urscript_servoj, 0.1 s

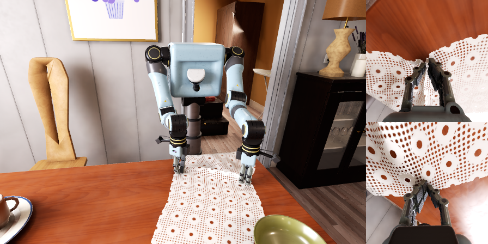R joints 28 -10 85 -9 -111 -55, 509 -171 9, -2 1 -100, 83 -56 -2, 0. L joints 53 -15 41 -10 -92 -112, 617 86 12, 0 1 -100, 83 -55 -1, 4. Torso joints 407. Camera 1190 -276 527, -91 16 -38, 17 99 2
servoj([0.4924, -0.1692, 1.4883, -0.1504, -1.9432, -0.9513]) # right
rq_move(255) # right
servoj([0.9249, -0.2638, 0.7225, -0.1744, -1.6137, -1.9622]) # left
rq_move(246) # left
set_torso([0.407])

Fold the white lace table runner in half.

servoj([0.5152, -0.1398, 1.4466, -0.1193, -1.9250, -0.9654]) # right
rq_move(252) # right
servoj([0.9524, -0.2707, 0.6762, -0.1720, -1.5963, -1.9222]) # left
rq_move(240) # left
